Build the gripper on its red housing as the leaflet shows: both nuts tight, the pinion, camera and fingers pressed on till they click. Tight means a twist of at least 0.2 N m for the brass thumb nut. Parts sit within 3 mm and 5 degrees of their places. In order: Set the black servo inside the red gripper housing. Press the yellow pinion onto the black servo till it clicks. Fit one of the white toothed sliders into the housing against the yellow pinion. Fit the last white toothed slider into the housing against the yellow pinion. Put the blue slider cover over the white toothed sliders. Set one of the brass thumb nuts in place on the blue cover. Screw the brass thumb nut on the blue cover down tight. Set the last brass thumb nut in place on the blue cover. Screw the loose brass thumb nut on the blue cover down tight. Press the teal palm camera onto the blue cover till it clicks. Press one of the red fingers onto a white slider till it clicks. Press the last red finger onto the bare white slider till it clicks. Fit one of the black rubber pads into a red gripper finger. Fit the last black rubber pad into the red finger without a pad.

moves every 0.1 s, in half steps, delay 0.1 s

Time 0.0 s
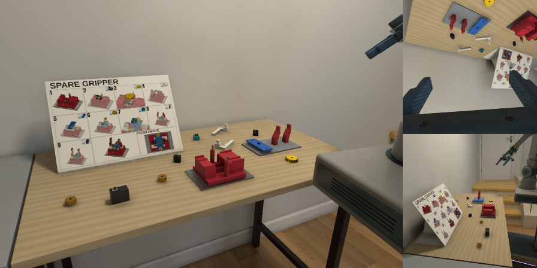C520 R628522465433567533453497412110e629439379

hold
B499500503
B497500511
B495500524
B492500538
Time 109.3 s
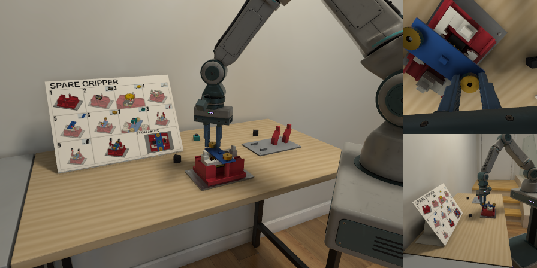C520 R511590446500600500410500543024e565464430

R499500502500622500500
R499500502500624500500
R499500502502624501500
R497502500502624501500
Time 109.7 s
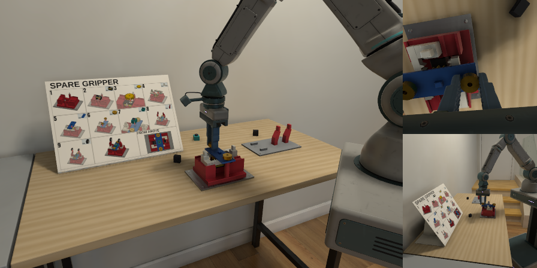C520 R511590446500600500463500593024e560463422

R497502500499622502500
R497502500499622502500
R497500500500622500500
R497500500500624500500
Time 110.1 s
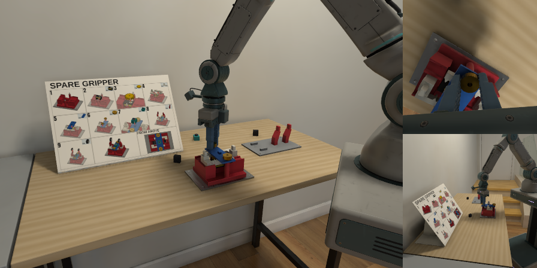C520 R511590446500600500547500589024e555462415

R497500500502624501500
R497500500502622501500
R497500500500622500500
R497500500499624502500
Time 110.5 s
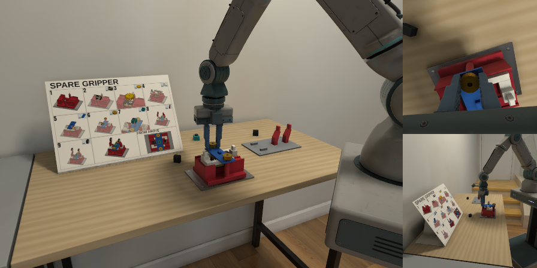C520 R511590446500600500598500522024e550463408

R497500500500624503500
R497500500502622501500
R497500500500622500500
R497500500500622500500
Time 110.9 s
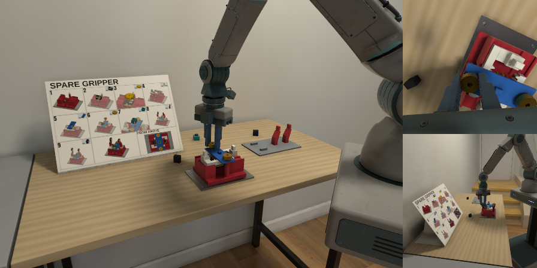C520 R511591446500600500574500432024e545465400

R497500500502624501500
R497500500502598501513
R497500500502552501500
R500500500500514500500
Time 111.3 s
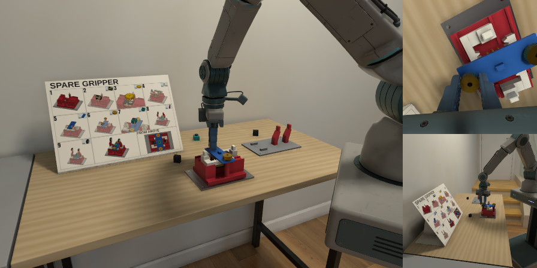C520 R510590446500600500502500400037e539468393

hold
R501502498500474500500
R501502498500428500500
R502500501500392500500
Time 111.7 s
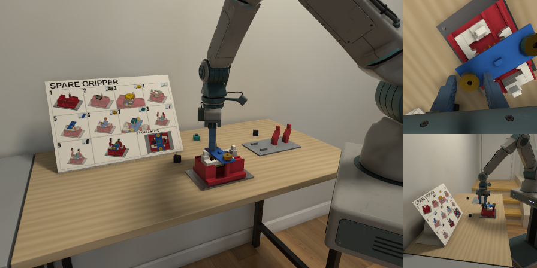C520 R510591446500600500501500400037e539468393

R500498503500378500500
R500500500501376498500
R500500500501376498500
R500500500500376500500
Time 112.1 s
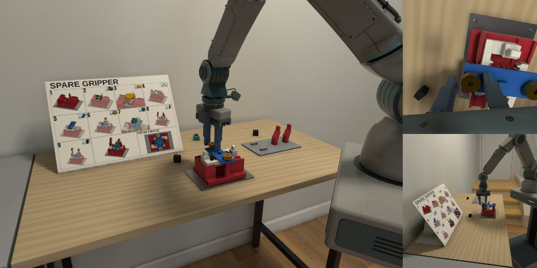C520 R510591446500600500572500430037e544465400

R500500500500378500500
R500500500500378500500
R501500498500378500500
R502498501500376500500
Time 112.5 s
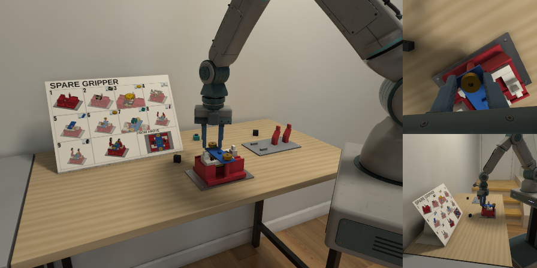C520 R510591446500600500600500509037e550463407

R502498501501376498500
R500500500501378498500
R498500499501378498500
R500500500500378500500
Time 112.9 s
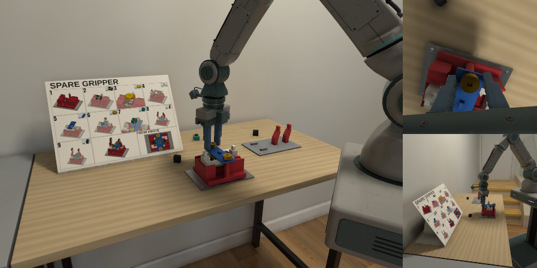C520 R510590446500600500558500581037e555462415

R500500500500376500500
R502500501500378500500
R500500500501378498500
R501500498501378498500
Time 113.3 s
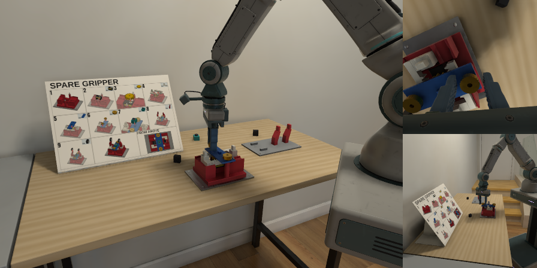C520 R510590446500600500476500597037e560463422

R501500498500376500500
R502500501498376499500
R502500501500378500500
R500500500500378500500
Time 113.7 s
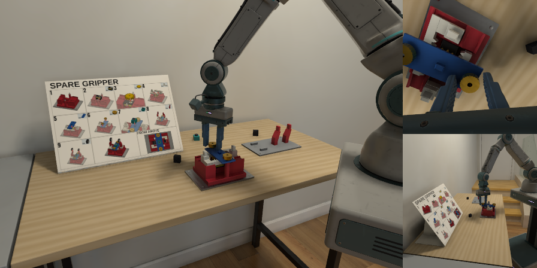C520 R511590446500600500411500545037e565464430

R501500498500378500500
R500500500500376500500
R500500500500376500500
R500500500500402500500
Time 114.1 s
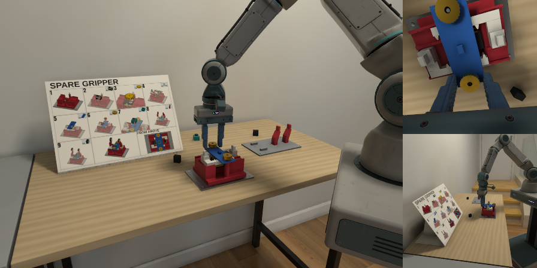C520 R511590446500600500407500462037e571468438

R500500500500448500500
hold
hold
hold
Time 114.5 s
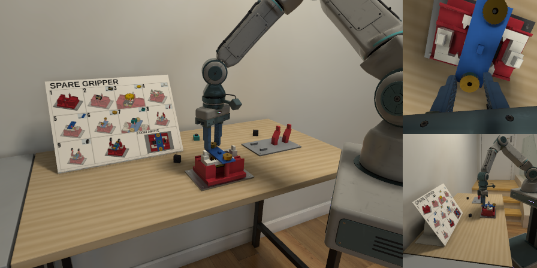C520 R510590446500600500433500426037e573470442

R502500501500502500463
hold
hold
hold
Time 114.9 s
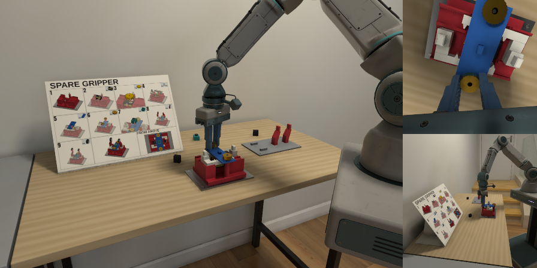C520 R511590446500600500433500426025e573470442

R500498500500508500500
R500500500500548500500
R500500500500592500500
R500500500500618500500
R500500500500622500500
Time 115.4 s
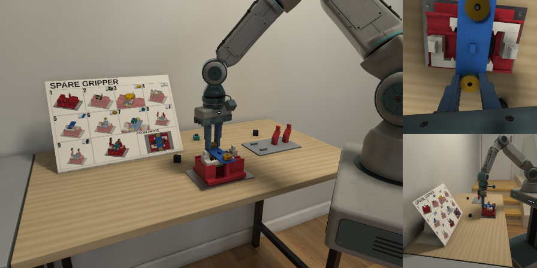C520 R511590446500600500413500450025e571468439

R500500500500622500500
R500500500500624500500
R500500500500624500500
R500500500500622500500
